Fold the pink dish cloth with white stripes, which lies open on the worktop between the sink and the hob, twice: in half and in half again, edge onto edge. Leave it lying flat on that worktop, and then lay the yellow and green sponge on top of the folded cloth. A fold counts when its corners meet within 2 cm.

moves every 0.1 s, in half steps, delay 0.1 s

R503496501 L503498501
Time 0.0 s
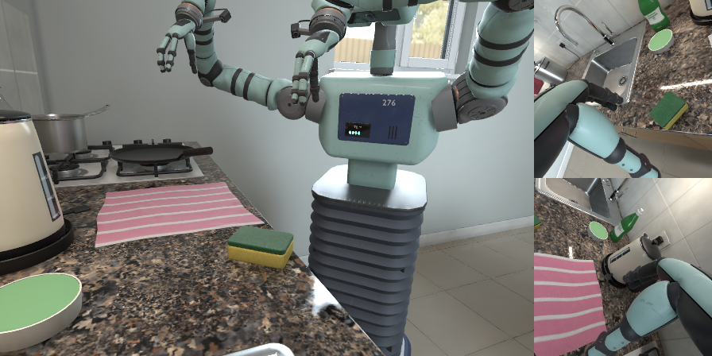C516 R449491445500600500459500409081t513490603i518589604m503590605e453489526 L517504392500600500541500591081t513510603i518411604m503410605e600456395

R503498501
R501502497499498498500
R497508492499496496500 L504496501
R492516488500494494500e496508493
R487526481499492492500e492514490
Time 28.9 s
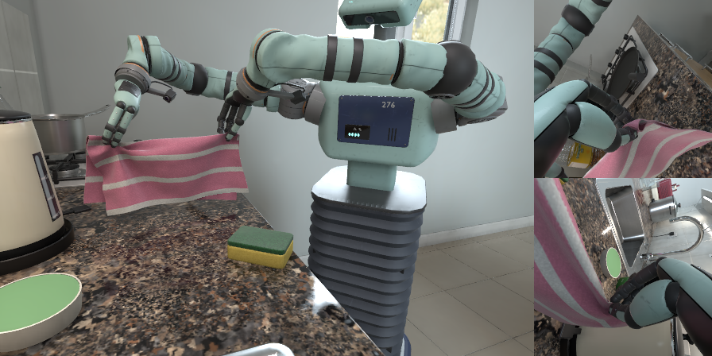C516 R430525392460589479535494406000t514536603i518547605m503546605e446495496 L480525414468595503551520417000t513466603i517454604m504454605e576491393

R539496426 L537496427
R535494434 L533496434
R529494446 L529496446
R522496463 L522496463
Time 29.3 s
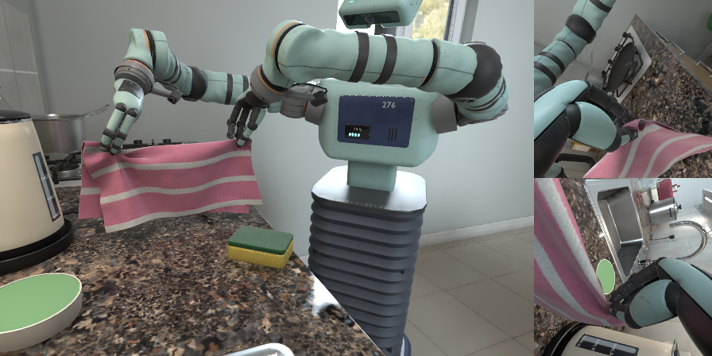C516 R436525378460589479535494406000t514536603i518547605m503546605e447499480 L486525399468595504551520417000t513466603i517454604m504454605e582492388

R512496479 L515498480
R503502503 L503502503499500498500
R495512523499502498500 L494512525499500496500
R487526542501502497500 L487526542497498497500
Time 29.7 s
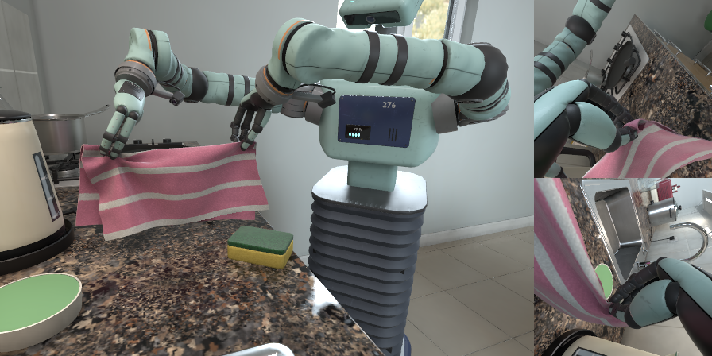C516 R439526374460589479535494406000t514536603i518547605m503546605e448499475 L489526395469595504551520417000t513466603i517454604m504454605e583493387

R482538552503500497500 L483538552
R480550553 L483552556497500499500
R482560552504500499500 L482562554497500497500
R483564552503502497500 L483564552
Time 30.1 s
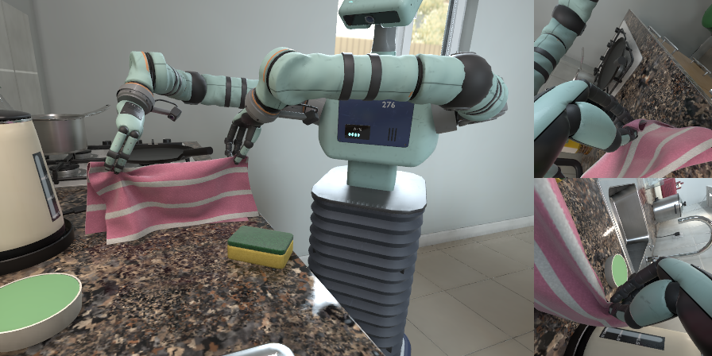C516 R434536384461590481534495406000t514536603i518547605m503546605e446501485 L484536406471596501552517416000t513466603i517454604m504454605e580496389

R483564552503502497500e497508541 L484564554499500498500t501496498i500503499
R482564552503500497500e498506539 L484564554497498499500t501497499
R482562552503500497500 L482562554497498497500t501496499
R482552552 L482550554t501494498i500504499m500501499
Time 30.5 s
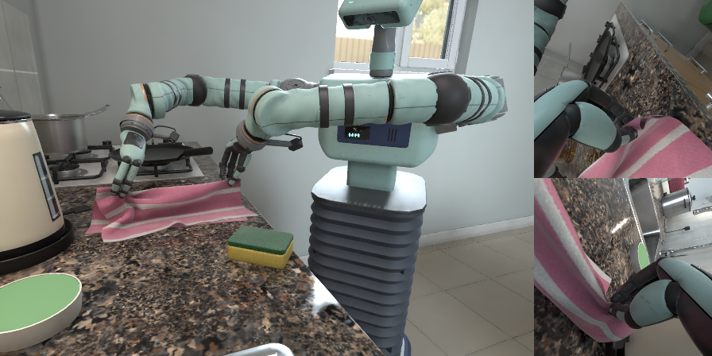C516 R429551396463591483533496406000t514536603i518547605m503546605e445503496 L479552417474596500553514417000t513466603i518454604m504454605e575503393

R480536553504502499500 L483536552497500499500t501493498i500505499m500502499
R485522545505502496500 L487522544497500499500t501494498m500501499
R493510530 L492510532497498499500t501498499i500502499m500500501
R497502516502500499500 L497502518
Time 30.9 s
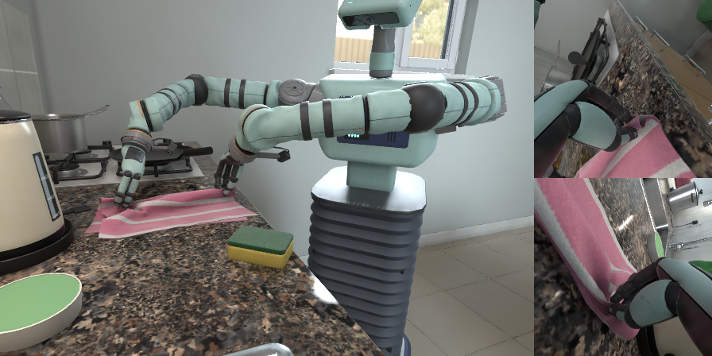C516 R425559406465592486532498405000t514536603i518547605m503546605e445503503 L475559427476597498554512417000t513465603i518454605m504455604e569507399

L502496506500500500500
L504496501m500501499
hold
hold
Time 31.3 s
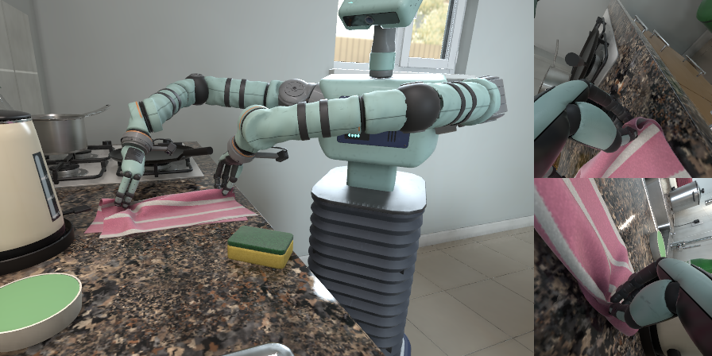C516 R425560407465593486532498405000t514536603i518547605m503546605e445502504 L475560429476597498554512417000t513465603i518454604m504455605e567507401

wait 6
Rt500507498i499493498 Lt500498500m500499500
Rt500499500i500499499m500503500 Lt500504501i500497501m500495501
Rt499489501i500507500m500509500 Lt500510501i500491501m500491501
Rt499485501i500510500m500511500 Lt500513501i500490501m500490501
Rt499486501m500508501 Lt500510501i500492500
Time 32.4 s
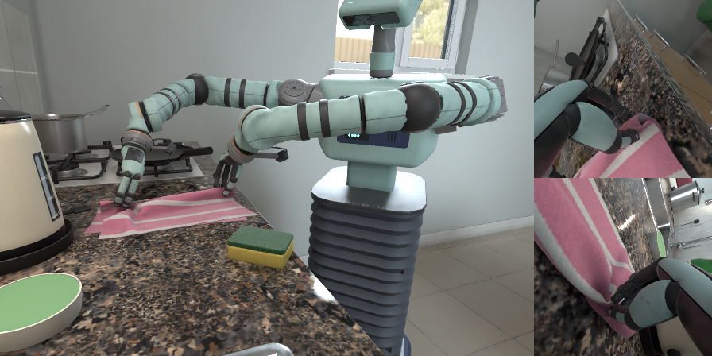C516 R425560407465593486532498405006t513532603i518550605m503551604e445502504 L475560429476597498554512417010t513471604i518449605m504448605e568507401

Rt500492501
Rt500497500
hold
hold
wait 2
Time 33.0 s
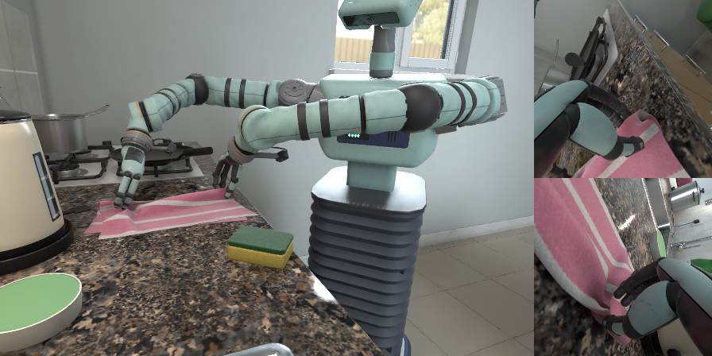C516 R425560407465593486532498405023t513521604i517557605m503557605e445502504 L475560429476597498554512417023t513479605i518443605m504443606e568507401

R499482511t500497501i500503501m500504500 L501486508t500503500i500497500m500496500
R496466518 L497474516t500502500i500498500m500498500
R497448516t500494500i500506500m500506500 L496460520t500506500i500494500m500494500
R499438504t500499500i500501500m500501500 L499450515t500502500i500498500m500498500e492460513
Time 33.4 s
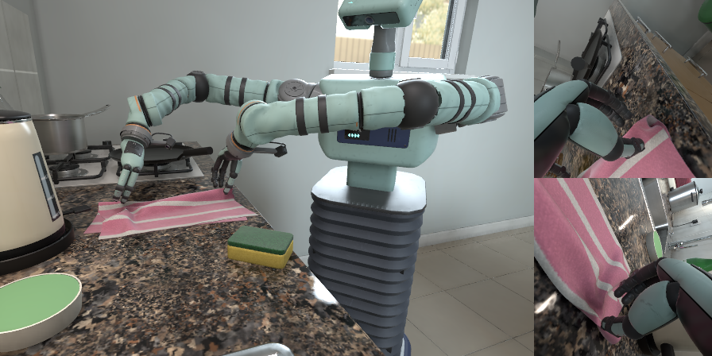C516 R424555409465593486532498405029t512519605i517560606m503560605e446500506 L474556431476597498554512417027t512480605i518441605m504441606e567506401

R509452470497498499500t500494500i500506500m500506500 L511450490503500501500t500506500i500494500m500494500e505462496
R517474431494496496500t500498500i500501500m500501500 L522460463504498501500t500502500i500499500m500499500
R522492413492494494500t500494500i500506500m500506500 L529480442504498501500t500507500i500494500m500494500
R520500409491494497500 L533496434504498501500
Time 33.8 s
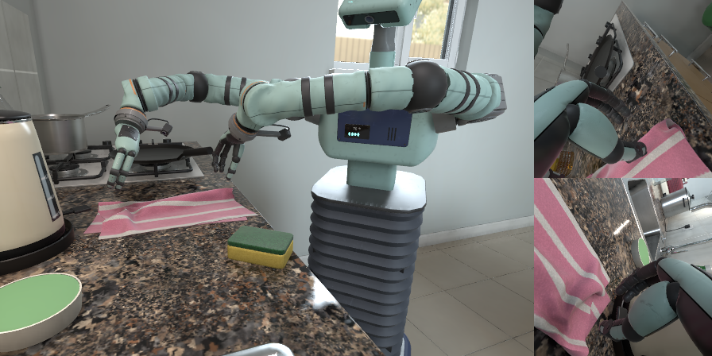C516 R426547400468593483534495406037t512515605i517564606m503564606e445500501 L476547427476597499555513418036t512485605i518436605m504436606e569498400

R521500411491496497500 L534500436505498503500
R523500417491496497500 L533502441504500501500
R522506425491494497500 L530510446504500501500
R517512437491494497500 L525518456504498501500
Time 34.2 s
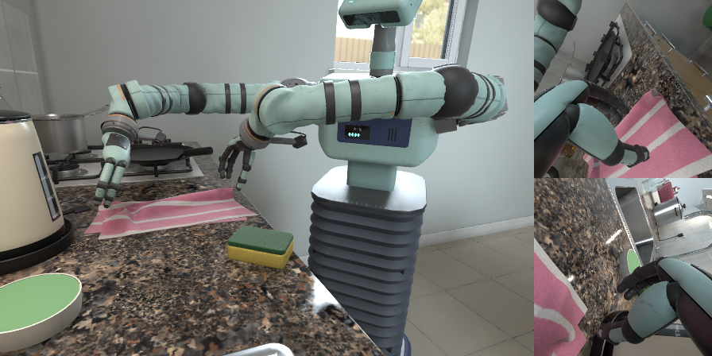C516 R430548380472593476538488408045t512511605i517568606m503568606e446509485 L483548412474597503555517419045t512490605i518432605m503432606e576500391

R510522461491496497500 L517522473504498501500
R506528481491496497500 L509524489504498501500
R503518497493498498500 L506514498
hold
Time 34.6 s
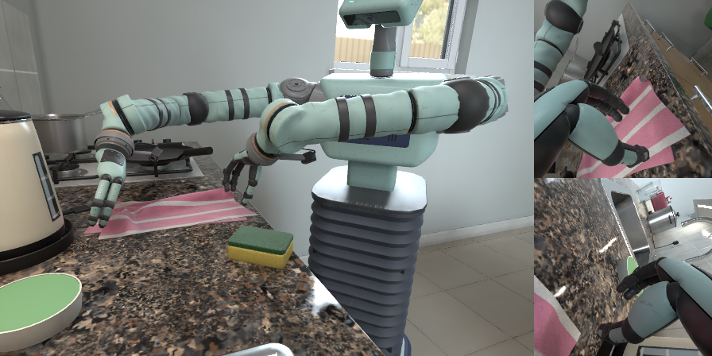C516 R432554372476592470541481411045t512511605i517568606m503568606e448515477 L485554407474596506557521420045t512490605i518432605m503432606e580505388

hold
R504496501
R504496501499504498500t500501500i500499500m500499500
R503496503501528491500 L503498501
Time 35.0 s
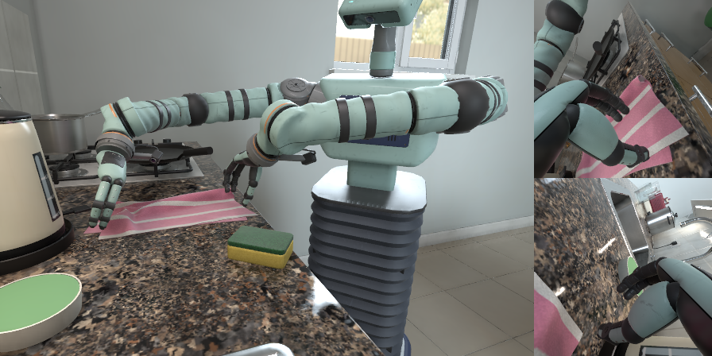C516 R432554372476592469540480411045t512511605i517568606m503568606e448516477 L485554407474596506557520420045t512490605i518432605m503432606e580506388

R504498505503554484500t500502500i500498500m500498500 L503500501
R506496511503564482500t501505499i500498499 L503500503
R505494515503568482500t500502500i500497500m500497500 L505502503
R504494518502568480500t500503500 L505506503
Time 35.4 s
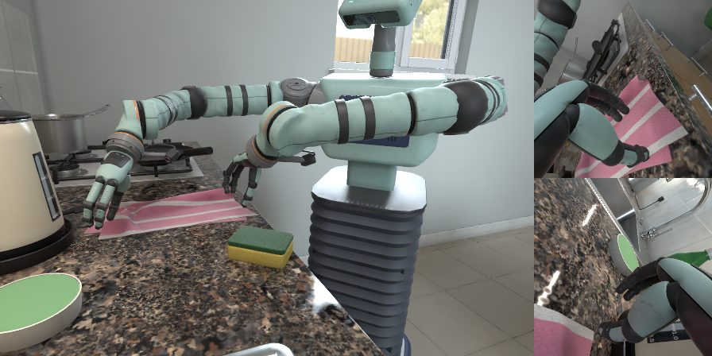C516 R432554374477595481500480402040t513514604i517566605m503566606e447511479 L485555407474596506557520420045t512490605i518432605m503432606e580506388

R504496520500568481500t500507499i500495499m500497499 L503508503
R503498522502570480500t500501500i500498500m500499500e504492486 L503508503
R503500522502570480500t500505499i500496499m500497499 L503508503
R504506518502568480500t500498500i500500501m500499500 L503508503
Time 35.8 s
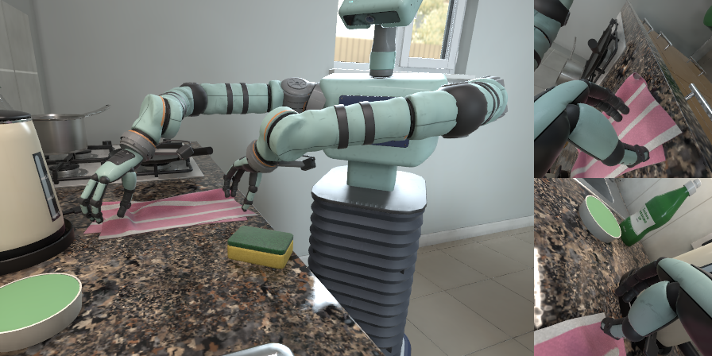C516 R432555379484598492448485416033t513518604i517562605m503564605e447509478 L485557407474596506557520420045t512490605i518432605m503432606e580507388

R504514513504566482500 L503508503
R503518508504564482500i500501500 L503510503
R503520501503556484500t500499501 L503510501
R503520501501534491500 L504508501
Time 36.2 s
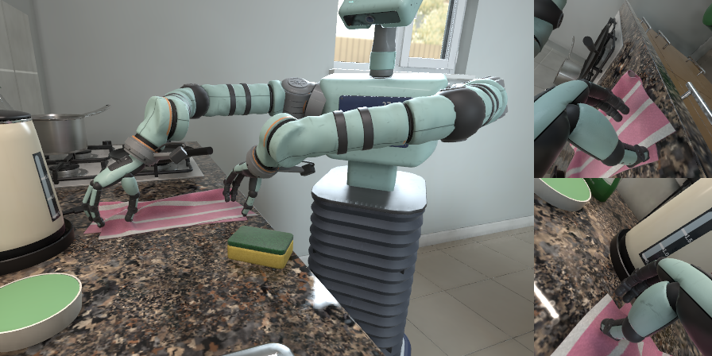C516 R432559381496600499413496450033t513517604i517562605m503563605e449510470 L485560407474596506557520420045t512490605i518432605m503432606e580509389

R503520501501512497500 L505506503
R503514503 L503504503
R505510503 L503502501
R504506501 L503502501
